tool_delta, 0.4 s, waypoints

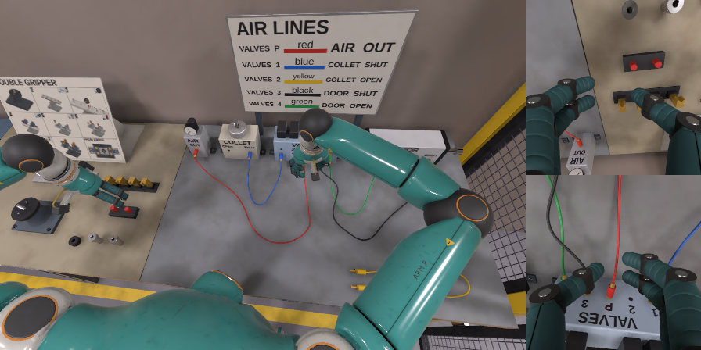R 82 638 407, 2 99 15, -99 3 -11, 19, tips 0 -19 146, 12 18 147, -12 17 147. L -458 568 302, 2 99 10, -96 0 29, 40, tips 0 29 145, 12 -28 147, -12 -28 146. Base. Camera 732, -7 85 53, 100 8 0

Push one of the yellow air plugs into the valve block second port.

R591468492493502446501t500500500i500500500m500500499 L500500500500500500499t500500500i500499500m500500500 B500500500
